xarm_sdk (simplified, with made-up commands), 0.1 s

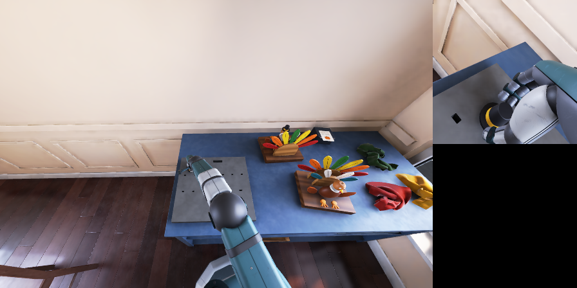R -26 748 52, -11 0 -99, 6 100 0, 44, tips 15 17 124, 21 76 125, 4 76 126. Base. Head 70 50. Camera -34 246 855, 22 60 -77, 94 -34 0
arm.set_servo_cartesian([-25.9, 748.2, 52.3, -179.9, -6.2, 176.7])
arm.set_gripper_position(393)
arm.move_thumb(15.5, 16.7, 124.2)
arm.move_index(21.3, 76.3, 125.4)
arm.move_middle(4.4, 75.9, 125.7)
base.move(0.0, 0.0, 0.0)
head.move(70.0, 50.1)

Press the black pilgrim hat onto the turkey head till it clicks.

arm.set_servo_cartesian([-24.5, 751.0, 54.1, -180.2, -6.2, 177.0])
arm.set_gripper_position(392)
arm.move_thumb(15.6, 16.8, 124.2)
arm.move_middle(4.4, 76.0, 125.8)
